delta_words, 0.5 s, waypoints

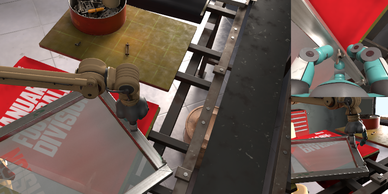R 15 941 577, 11 99 0, 91 -10 -41, 30, tips 0 -24 120, 23 13 120, -22 13 120. Camera 1001, 5 81 58, 100 -6 0

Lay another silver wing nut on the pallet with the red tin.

R right 2 down 2 near 3 cw 5 close 22t500511499i490494501m510495501
